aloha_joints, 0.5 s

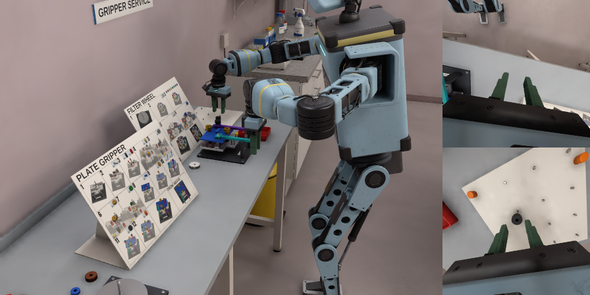R joints 76 45 -73 73 73 -83 -38, 540 -354 62, 0 0 -100, 91 -42 0, 36. L joints 94 63 -89 128 -96 88 51, 352 272 173, 0 0 -100, 25 97 0, 33. Torso joints 498. Base. Camera 336 1596 828, 9 -89 -44, -100 -9 -1
[1.645, 1.107, -1.545, 2.238, -1.683, 1.535, 0.883, 0.30, 1.329, 0.781, -1.270, 1.279, 1.273, -1.451, -0.666, 0.33, 0.498, 0.000, 0.000, 0.000]

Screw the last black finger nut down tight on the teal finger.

[1.644, 1.107, -1.545, 2.237, -1.683, 1.535, 0.883, 0.30, 1.317, 0.755, -1.272, 1.231, 1.270, -1.432, -0.695, 0.33, 0.498, 0.000, 0.000, 0.000]
